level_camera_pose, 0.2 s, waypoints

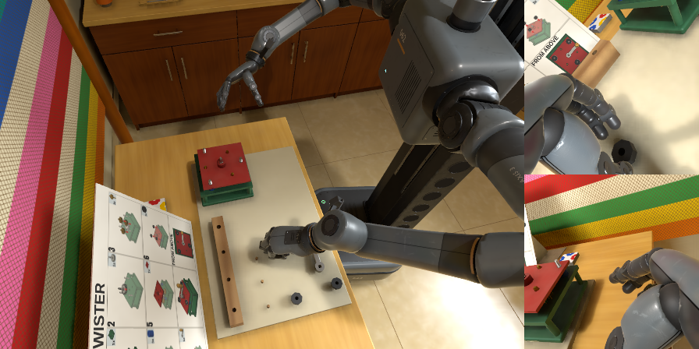R -50 712 728, 13 60 -79, -99 3 -13, 96, tips 17 -13 122, 29 106 123, 6 107 125, -18 107 121. L 70 783 289, 0 100 0, 99 0 -16, 36, tips 17 -21 123, 26 -74 124, 6 -73 125, -13 -40 67. Base. Camera 827, 2 84 55, 100 -2 0
R487678432513560421401503487096t500500500i500500500m500500500r500500500 L517696322500600500599500484036t500500500i500500500m500500500r500500500 B500500500

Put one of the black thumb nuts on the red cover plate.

L518698322500600500599500484037t500501500r500500499
